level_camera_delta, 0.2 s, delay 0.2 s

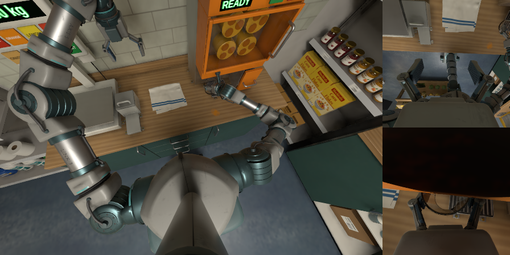R 131 712 587, -32 61 72, 92 0 40, 76. L -239 360 428, 0 100 0, 96 0 27, 96. Base. Head -16 69. Camera 808, 0 93 36, 100 0 0

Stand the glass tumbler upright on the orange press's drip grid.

R567505535501515500490 L500500500 B500500500
